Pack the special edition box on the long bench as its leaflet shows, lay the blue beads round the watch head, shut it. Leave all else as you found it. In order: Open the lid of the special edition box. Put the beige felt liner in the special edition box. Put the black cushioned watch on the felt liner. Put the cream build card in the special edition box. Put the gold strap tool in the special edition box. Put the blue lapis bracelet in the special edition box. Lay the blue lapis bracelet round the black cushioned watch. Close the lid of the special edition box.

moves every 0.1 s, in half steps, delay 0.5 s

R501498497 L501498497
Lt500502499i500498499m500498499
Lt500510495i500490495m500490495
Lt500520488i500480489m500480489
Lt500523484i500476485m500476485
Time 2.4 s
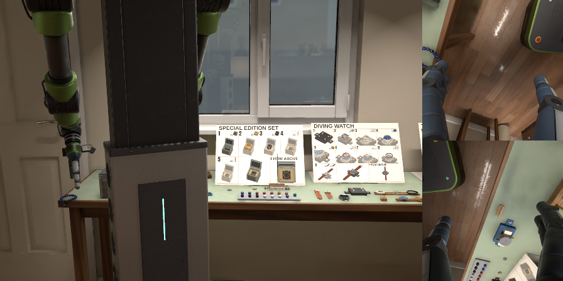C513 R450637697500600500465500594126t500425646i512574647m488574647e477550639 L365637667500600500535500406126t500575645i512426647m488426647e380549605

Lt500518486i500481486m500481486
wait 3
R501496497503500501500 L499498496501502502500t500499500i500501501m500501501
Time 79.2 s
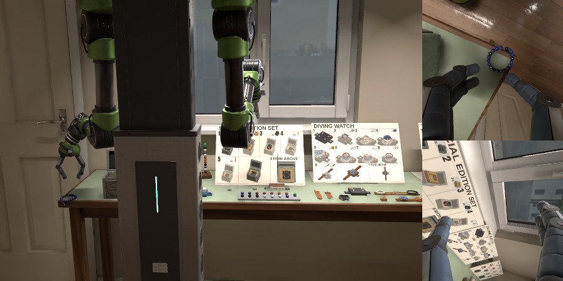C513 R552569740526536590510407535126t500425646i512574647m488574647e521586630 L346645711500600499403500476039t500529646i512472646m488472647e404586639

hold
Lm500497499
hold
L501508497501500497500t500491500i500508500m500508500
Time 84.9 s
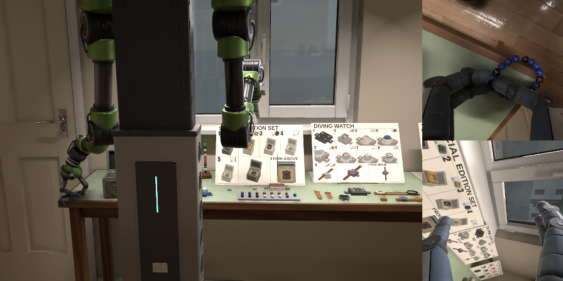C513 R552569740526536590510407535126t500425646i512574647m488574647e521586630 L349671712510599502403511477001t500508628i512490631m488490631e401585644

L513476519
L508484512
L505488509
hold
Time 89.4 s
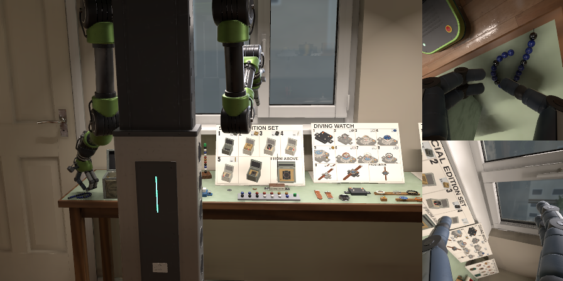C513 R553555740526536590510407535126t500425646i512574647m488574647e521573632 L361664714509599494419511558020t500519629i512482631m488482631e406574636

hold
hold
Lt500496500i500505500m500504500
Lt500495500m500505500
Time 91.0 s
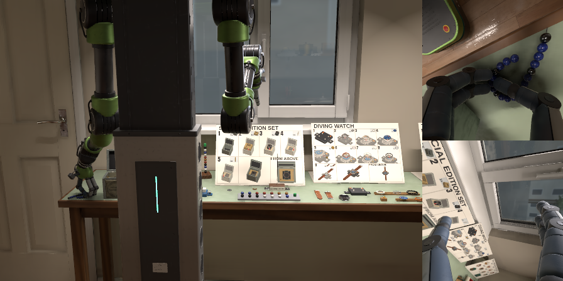C513 R553555740526536590510407535126t500425646i512574647m488574647e521573632 L361672714509599494419511558002t500510630i512491632m488490632e405573639

hold
hold
hold
hold
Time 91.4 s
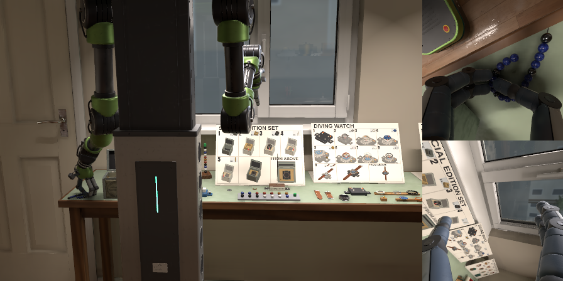C513 R552555740526536590510407535126t500425646i512574647m488574647e521573632 L361672714509599494419511558001t500509628i512491631m488490631e405573639

hold
hold
L499494498
L499486498
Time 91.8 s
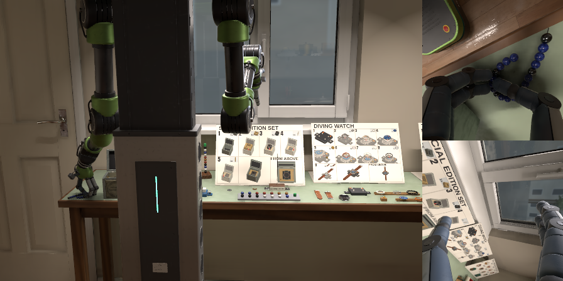C513 R553555740526536590510407535126t500425646i512574647m488574647e521573632 L361672714509599494419511558001t500509628i512491631m488490631e405573639

L499476498
L499466498
L497452499t500498499i500506496
L497440499
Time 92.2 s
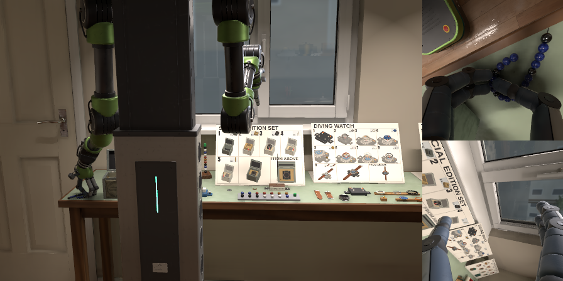C513 R552555740526536590510407535126t500425646i512574647m488574647e521573632 L361672714509599494419511558001t500509628i512491631m488490631e405573639

L496428499
L494420502
L494420502
L493424505
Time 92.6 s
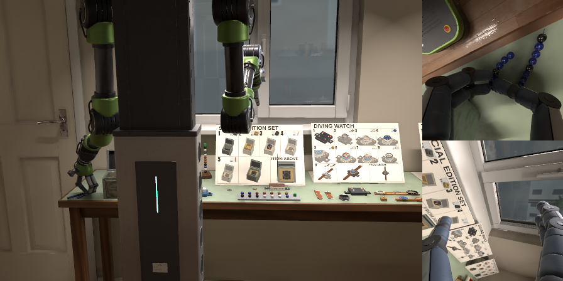C513 R552555740526536590510407535126t500425646i512574647m488574647e521573632 L361668714509599494419511558001t500509628i512491631m488490631e405574637

L493436505
L495448504
L496464501
L498476501
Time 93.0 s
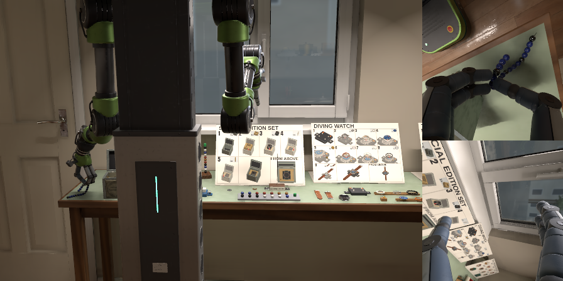C513 R553555740526536590510407535126t500425646i512574647m488574647e521573632 L360656714509599494419511558001t500509628i512491631m488491631e407574634

hold
L499494498
hold
hold
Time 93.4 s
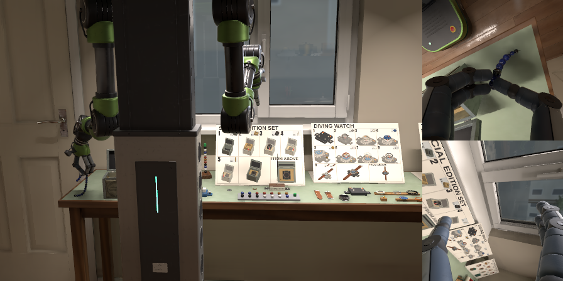C513 R553555740526536590510407535126t500425646i512574647m488574647e521573632 L359646715509599494419511558001t500509628i512491631m488491631e408574632

R499494498 L499494498
R499480498e501482502 L499480498e499482503
R499462498e501464502 L499462498e498464501
R501446497e501450502 L501446497e500450500
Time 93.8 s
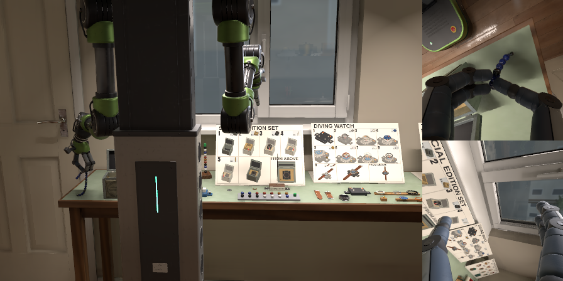C513 R553555740526536590510407535126t500425646i512574647m488574647e521573632 L359644715509599494419511558001t500509628i512491631m488491631e408574632

R501442496e501446504 L501442497e500446500
R501446496e500446500 L501446497e500446500
R501460497e499454496 L499460498e499454503
hold
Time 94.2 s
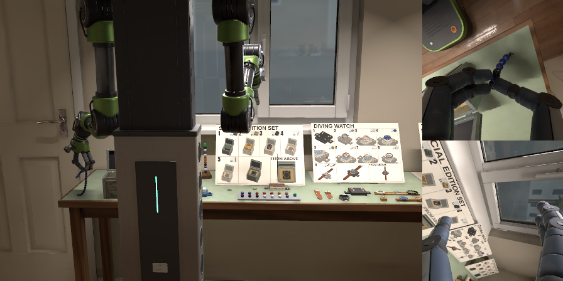C513 R552554740526536590510407535126t500425646i512574647m488574647e521573632 L358642715509599494419511558001t500509628i512491631m488491631e408573632

Lt500498500m500505496
hold
hold
hold
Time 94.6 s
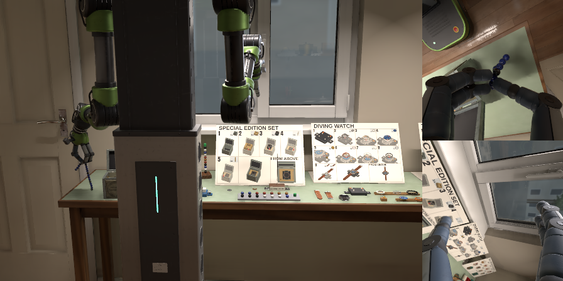C513 R552544740526536590510407535126t500425646i512574647m488574647e521564632 L359633715509599494419511558001t500509628i512491631m488491631e408565632

hold
L501498497
hold
hold
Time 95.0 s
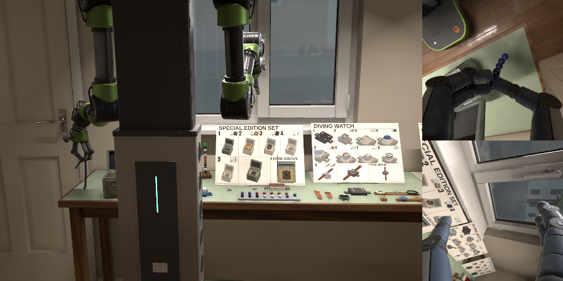C513 R553543740526536590510407535126t500425646i512574647m488574647e521561631 L358631715509599494419511558001t500510629i512491631m488491631e408561633

hold
hold
hold
hold
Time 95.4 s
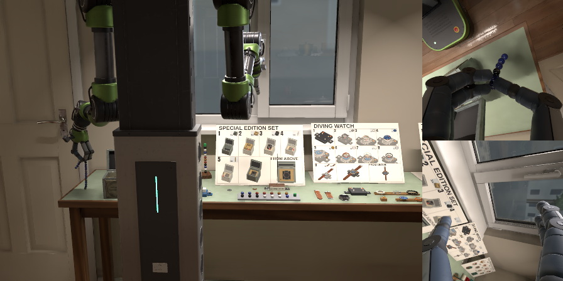C513 R553543740526536590510407535126t500425646i512574647m488574647e521561632 L358631715509599494419511558001t500510629i512491631m488491631e408561632

hold
hold
hold
hold
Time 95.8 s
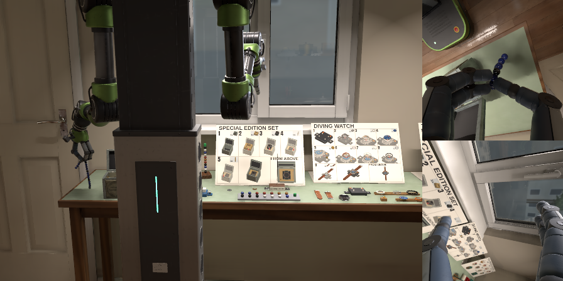C513 R553543740526536590510407535126t500425646i512574647m488574647e521561632 L359631715509599494419511558001t500510629i512491631m488491631e408561632

hold
hold
L503496501500496500500
L505494507498488501500
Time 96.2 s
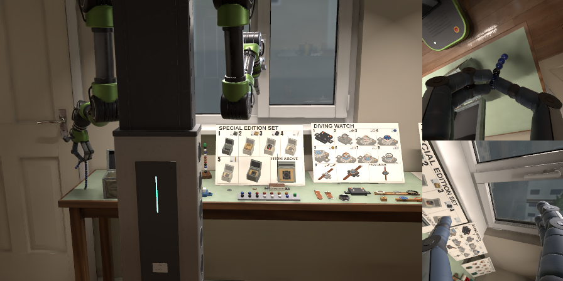C513 R553543740526536590510407535126t500425646i512574647m488574647e521561632 L359631715509599494419511558001t500510629i512491631m488491631e408561632

L508488512496476499500
L512482517496464499500
L516472522495448498500
L522466526492434496500
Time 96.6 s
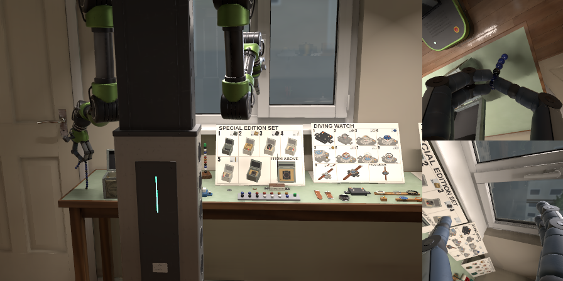C513 R553543740526536590510407535126t500425646i512574647m488574647e521561632 L359631715509599494419511558001t500510629i512491631m488491631e408561632

L525460529492422494500
L530456530489414493500
L530454524491408493500
L531456517492406490500
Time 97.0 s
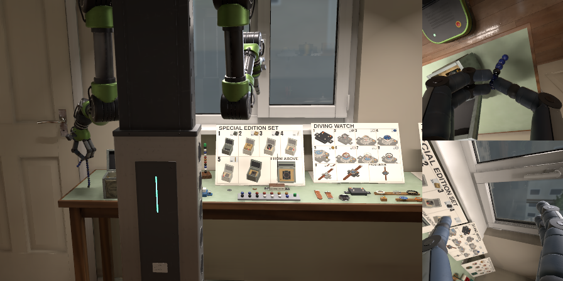C513 R553543740526536590510407535126t500425646i512574647m488574647e521561632 L360629717510599493412512546001t500510629i512491631m488491631e407561635

L530458506497406491500t500496499m500503499
L530462496503408490500
L530466487511410490500t500496497i500502500m500501501
L529470481519412489500t500496497m500502500
